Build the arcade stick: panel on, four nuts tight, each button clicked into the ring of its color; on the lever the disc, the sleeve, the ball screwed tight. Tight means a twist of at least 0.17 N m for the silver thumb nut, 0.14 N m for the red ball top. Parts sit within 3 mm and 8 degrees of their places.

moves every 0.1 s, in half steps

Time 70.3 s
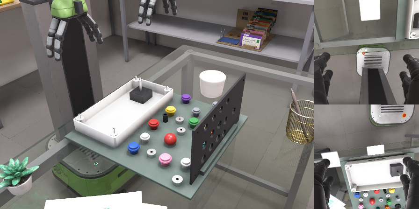C533 R441582458503600499565499576126t518426647i518574647m482574647r482426647e396536517 L499582525502600500436501423126t518574647i518426647m482426647r482574647e461539589

R499498503 L499498503
hold
R498500501e501514497 L498500501e500498500
Re503520496 Le500496500
hold
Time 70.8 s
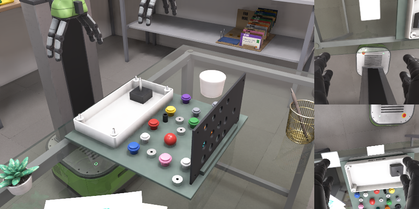C533 R441582458502600499565499576126t518426647i518574647m482574647r482426647e396538517 L499582525502600500436501423126t518574647i518426647m482426647r482574647e461539589

hold
hold
B501497501
B504489503
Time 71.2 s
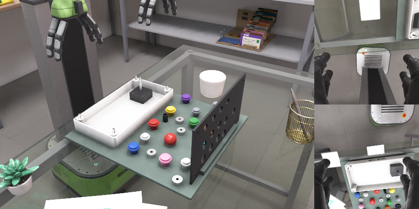C533 R441582458502600499565499576126t518426647i518574647m482574647r482426647e396538516 L499582525502600500437501423126t518574647i518426647m482426647r482574647e461539589

B508478506
B511468508
B515459510
B518452512
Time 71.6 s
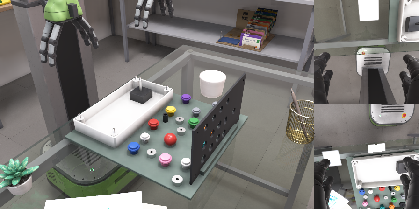C533 R439582446502600499563499577126t518426647i518574647m482574647r482426647e393538503 L495582515502600499438500421126t518574647i518426647m482426647r482574647e456539577

B519447514
B520444515
B521443515
B521445515
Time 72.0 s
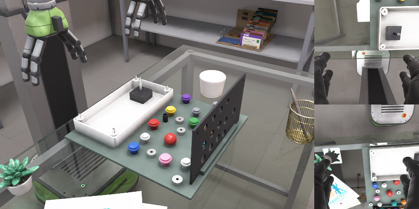C533 R435582422503600500560499580126t518426647i518574647m482574647r482426647e387538477 L489582493502600500442501419126t518574647i518426647m482426647r482574647e447539554

B519448514
B517453513
B514460511
B511468508
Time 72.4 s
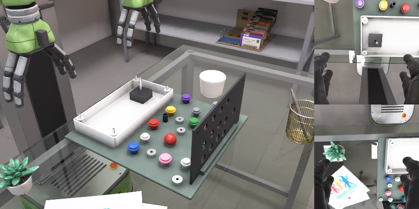C533 R434582401503600500557498582126t518426647i518574647m482574647r482426647e383538456 L484582474502600500445501416126t518574647i518426647m482426647r482574647e440539535

B508478505
B504489503
hold
hold
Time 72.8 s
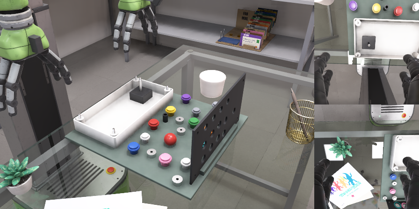C533 R433582396503600500556498583126t518426647i518574647m482574647r482426647e382538449 L483582469502600500446501416126t518574647i518426647m482426647r482574647e438539529

hold
hold
hold
hold
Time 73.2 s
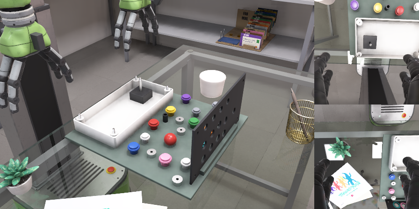C533 R434582397503600500556499583126t518426647i518574647m482574647r482426647e382538449 L483582470502600500446501416126t518574647i518426647m482426647r482574647e438539529

hold
hold
hold
R505494509500494500500t500501500i500499500m500499500r500501500 L505496509t500499500i500501500m500501500r500499500
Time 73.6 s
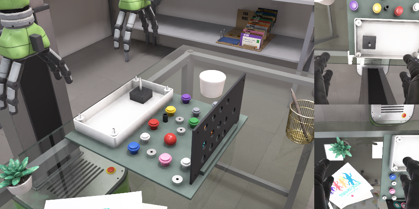C533 R433582396503600500556499583126t518426647i518574647m482574647r482426647e382538449 L483582470502600500446501416126t518574647i518426647m482426647r482574647e438539529

R514490513500486500500t500506502i500491503m500491503r500509503 L511494512500498500500t500494502i500509503m500509503r500491503
R525484521500476500500t500502500i500498500m500498500r500502500 L522492520500494500500t500498500i500502500m500502500r500498500
R537478530500466500500t500504501i500495502m500495502r500505502 L534488530500492500500t500494499i500506499m500506499r500494499
R554468542500454500500t500512503i500482504m500482504r500518504e513478491 L547486541500490500500t500491499i500508499m500508499r500492499e502496499
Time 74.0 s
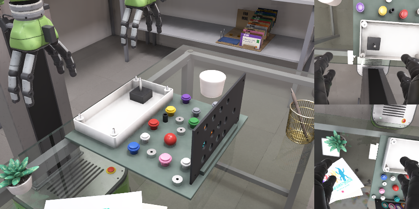C533 R439579401502600500540499592123t518430647i518569648m482569648r482431648e383537448 L488580474501600500449501414122t518570647i518431647m482431647r482569647e439538529

R567458548500444500500t500502499i500498499m500498499r500502499 L558484549500488500500t500494501i500509502m500509502r500491502
R570454555499440498500t500505498i500497497m500497497r500503497 L561480551500486500500t500502500i500500499m500500499r500500499
R569456561501438497500t500499499i500504499m500504499r500496499 L561476551502486499500t500499499i500503499m500503499r500497499
R569458561502438499500t500513502i500483502m500483502r500517502 L561474547501486497500t500492499i500508498m500508498r500492498
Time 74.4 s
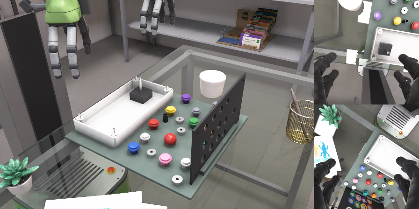C533 R453570412502600501496500600109t518437647i518562648m482562648r482438648e389531446 L501576485501600500458500409112t518565647i518438647m482438647r482562647e442535528

R569460558502438499500t500501500i500500499m500500499r500500499 L560474545501486497500t500489500i500511500m500511500r500489500
R572460555502438499500t500504498i500496497m500496497r500504497 L557474547502486499500t500489500i500512500m500512500r500488500
R572460555502440499500t500506498i500499497m500499497r500501497 L554476550502488499500t500492500i500512500m500512500r500488500
R569458554502440499500t500509499i500493499m500493499r500507499 L555478548501488497500t500494500i500512500m500512500r500488500
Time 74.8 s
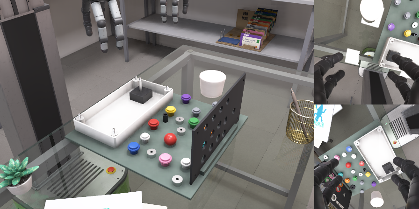C533 R469561424501600502451499587095t518444647i518555647m482555647r482445647e401525444 L515571495501600500468500405084t518552647i518452647m482452647r482548647e448531527

R565456554499442498500t500509500i500489500m500489500r500511500 L555478543499486498500t500495500i500512500m500512500r500488500
R555460548499450498500t500508500i500496500m500496500r500504500 L549480542500488500500t500493500i500512500m500512500r500488500
R544470540502460499500t500503500i500491500m500491500r500509500 L540486537502492499500t500492500i500512500m500512500r500488500
R528480528502472499500t500495500i500499500m500499500r500501500 L525490525501494497500t500491500i500505500m500505500r500495500
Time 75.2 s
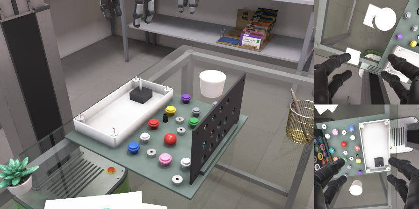C533 R481553435500600502421498562077t518454647i518547647m482547647r482453647e412518445 L526567504501600500476500403062t518544647i518466647m482466647r482534647e456528526

R515486515501484497500t500499500i500496500m500496500r500504500 L511492512t500489500i500505500m500505500r500495500
R506492506501492497500t500503500 L502494504502498499500t500488500i500504500m500504500r500496500
Rt500506500 Lt500497500i500506499m500506499r500494499
Rt500505500 Lt500489498i500520495m500520495r500480495
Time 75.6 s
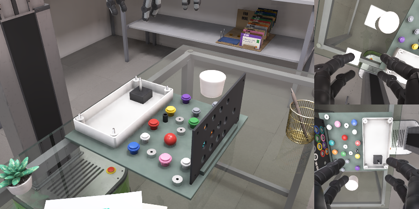C533 R484551437500600502417499555073t518454647i518543647m482543647r482457647e414517446 L528566506502600500478501402044t518532647i518471647m482471647r482529647e457527526

Rt500509499i500485498m500485498r500515498 Lt500496500i500501500m500501500r500499500
Rt500501500i500500499m500500499r500500499 Lt500490498i500508498m500508498r500492498
Rt500499500 Lt500501501i500491502m500491502r500509502
R496498500
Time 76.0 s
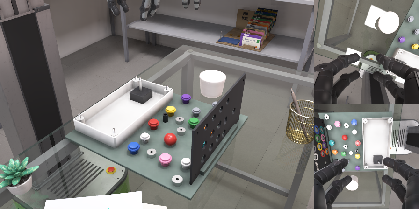C533 R484552437500600503417499555065t518458647i518540646m482540646r482460646e414517446 L528566506502600500478501402028t518524645i518480645m482480645r482520645e457527526

R495498498 Lt500504501
Ri500501501m500501501r500499501 L496498500
R496498500
hold
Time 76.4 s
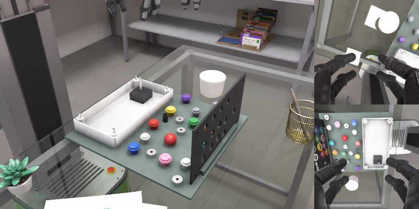C533 R483551436500600503417499555070t518457647i518543647m482543647r482457647e413517446 L528566506502600500478501402039t518528647i518473646m482473646r482527646e457527526

hold
R498502501 L498500501
R497510499e500510500 L498510501e502512499
R497522499e500522500 L497522499e502524499
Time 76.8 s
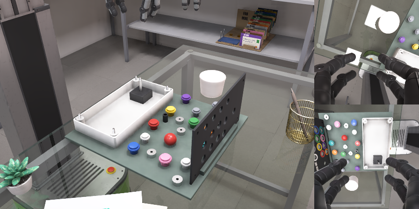C533 R483552436500600503417499555070t518457647i518543647m482543647r482457647e413518446 L528568506502600500478501402039t518528647i518473646m482473646r482527646e457528526

R497534499e502534499 L497532499e500534500
R498542501e502542499 L497542499e500542500
R498548501e500548500 L497548499e500548500
R497548499e500548500 L497546499e502548499
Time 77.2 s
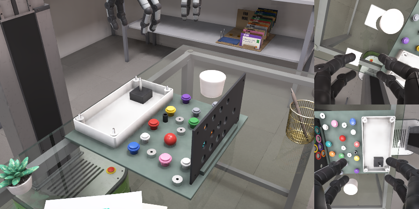C533 R483562436500600503417499555070t518457647i518543647m482543647r482457647e413527446 L528577506502600501478501403039t518528647i518473646m482473646r482527646e457537526

R497544499e502546499 L498544501e502546499
R497544499e502548499 L498544501e500546500
R498544501e502546499 L497542499e500544500
R498542501e500542500 L497540499e502542499
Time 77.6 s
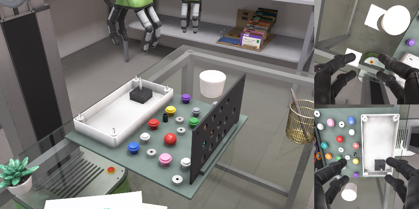C533 R483572436500600503417499555070t518457647i518543647m482543647r482457647e413537446 L528587506502600500478501402039t518528647i518473646m482473646r482527646e457547526

R496540500e500542500 L498540501e502542499
R496538500e500542500 L498540501e502542499
R497540499e502542499 L497540499e500542500
R498540501e502540499 L497538499e500540500
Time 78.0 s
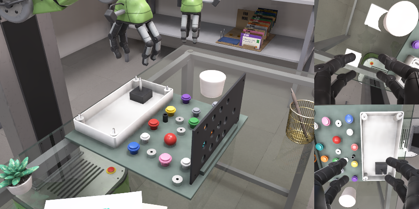C533 R483581436500600503417499555070t518457647i518543647m482543647r482457647e413546446 L528596506502600500478501402039t518528647i518473646m482473646r482527646e457557526

R498538501e502538499 L497538499e500540500
R497538499e502540499 L498538501e502540499
R497538499e502540499 L498538501e502540499
R498534501e502536499 L498532501e502536499
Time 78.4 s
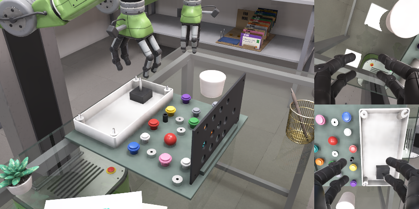C533 R483590436500600503417499555070t518457647i518543647m482543647r482457647e413555446 L528605506502600500478501402039t518528647i518473646m482473646r482527646e457566526

R498526501e503530501 L497526499e503532501
R497514499e503518501 L497514499e503520501
Re502506499 Le503508501
hold
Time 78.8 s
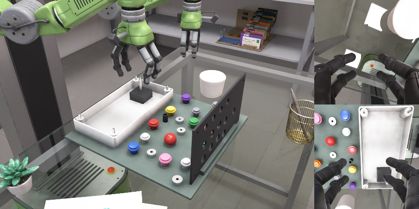C533 R483594436500600503417499555070t518457647i518543647m482543647r482457647e413559446 L528609506502600500478501403039t518528647i518473646m482473646r482527646e457570526

hold
R499502498498500496500
R503502496496500493500
R507502492493500490500e494518501
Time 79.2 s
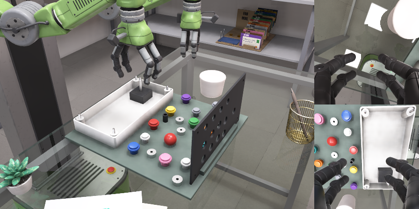C533 R484594436503600501417502555070t518457647i518543647m482543647r482457647e413561446 L528609506502600500478501402039t518528647i518473646m482473646r482527646e457570526

R511502487490500485500e488520504
R517504484486500478500
R520504482481500474500
R523506479480502470500
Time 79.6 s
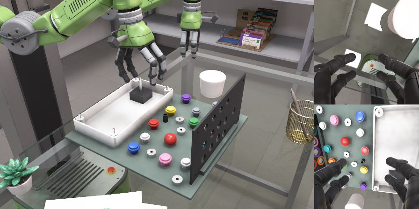C533 R488595432518598491418520554070t518457647i518543647m482543647r482457647e410569447 L528609506502600500478501402039t518528647i518473646m482473646r482527646e457570526

R524508478480502470500
R525506475480500470500
R525506475479500468500
R524508478479500468500
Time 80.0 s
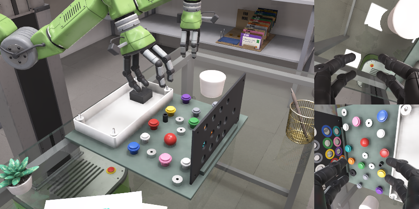C533 R495597426539589476426546550070t518457647i518543647m482543647r482457647e406579448 L528609506502600500478501402039t518528647i518473646m482473646r482527646e457570526

R524508478480500470500
R524508478481500469500
R523510479480500467500
R523510479479500468500
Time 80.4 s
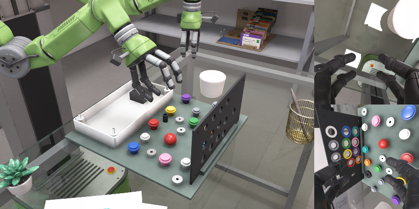C533 R502599421558573464440568542070t518457647i518543647m482543647r482457647e398586449 L528609506502600500478501402039t518528647i518473646m482473646r482527646e457570526

R524508478479500468500
R526510477479500468500
R527512479481502469500
R527512479481500469500
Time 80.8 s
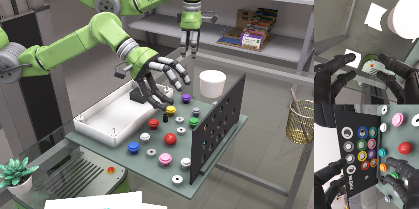C533 R509600415572552454457585530070t518457647i518543647m482543647r482457647e392591449 L528609506502600500478501402039t518528647i518473646m482473646r482527646e458570526

R526512477479500468500
R525514475479500468500
R526516477480500467500
R526516477481500469500
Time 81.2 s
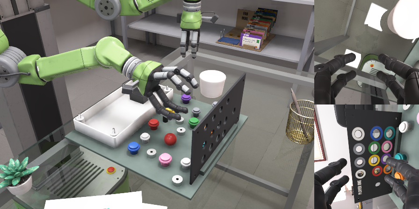C533 R516602410581527448478596516070t518457647i518543647m482543647r482457647e390594449 L528609506502600500478501402039t518528647i518473646m482473646r482527646e458570526

R526514477482500471500
R522510482485500476500
R518506486487500480500
R510504490492500486500
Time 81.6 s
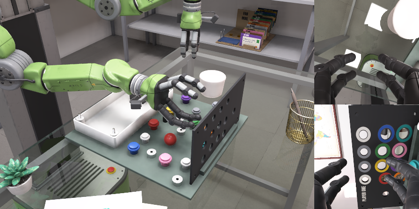C533 R522604405584505446497600504070t518457647i518543647m482543647r482457647e393595449 L528609506502600500478501402039t518528647i518473646m482473646r482527646e457570526

R505502493495500491500
hold
hold
hold
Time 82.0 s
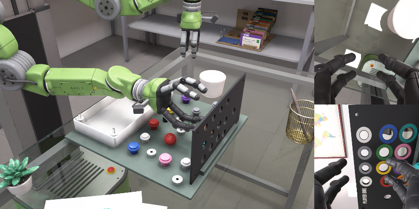C533 R523604404584501446500600502070t518457647i518543647m482543647r482457647e394596448 L528609506502600500478501402039t518528647i518473646m482473646r482527646e457570526

R504498495
R512498489
R523498483
R529498478
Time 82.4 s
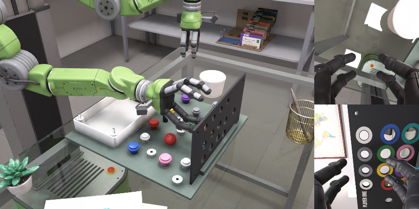C533 R526604402584501446500600502070t518457647i518543647m482543647r482457647e398595448 L528609506502600500478501402039t518528647i518473646m482473646r482527646e457570526

R527496479500498500500
R521498484
R514498488
R509498491
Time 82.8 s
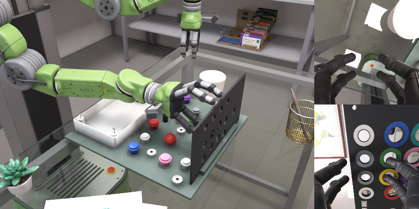C533 R532604398585501447500600502070t518457647i518543647m482543647r482457647e403594446 L528609506502600500478501402039t518528647i518473646m482473646r482527646e457570526

R504500495
hold
hold
Rt500503500i500498500m500498500r500502500
Rt500508500i500492500m500492500r500508500
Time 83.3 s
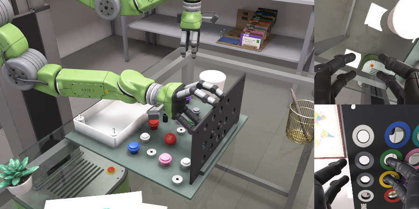C533 R532604398585501447500600502069t518458647i518543647m482543647r482457647e404594446 L528609506502600500478501402039t518528647i518473646m482473646r482527646e457570526

Rt500512500i500488500m500488500r500512500
Rt500503499i500496499m500496499r500504499
Rt500511498i500484497m500483497r500516497
Rt500523494i500468491m500468491r500531491
Rt500530491i500459485m500459485r500541485
Rr500540486
hold
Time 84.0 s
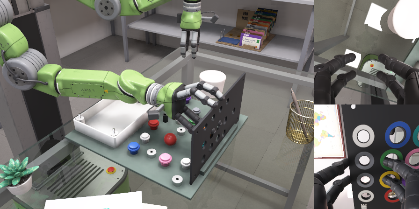C533 R532604398585501447500600502056t518464646i518536646m482536646r482464646e404594446 L528609506502600500478501402039t518528647i518473646m482473646r482527646e457570526

Rm500460486
hold
R497498499
R497490499
R496480500
R496464502
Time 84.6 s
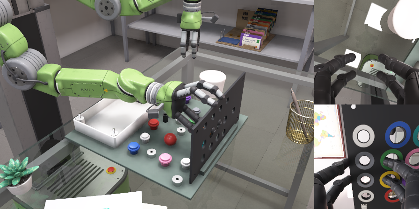C533 R532602398585501447500600502056t518464646i518536646m482536646r482464646e404594446 L528609506502600500478501402039t518528647i518473646m482473646r482527646e457570526

R494456501501500502500
R485456506506502508500
R478462514512502514500
R469470523516500521500
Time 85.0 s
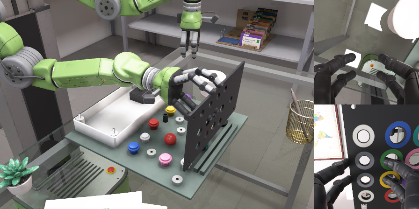C533 R529594399584509446494600506056t518464646i518536646m482536646r482464646e401592447 L528609506502600500478501402039t518528647i518473646m482473646r482527646e457570526

R464478526520498528500
R462484527522498529500
R461486525522500529500
R459488524522500529500
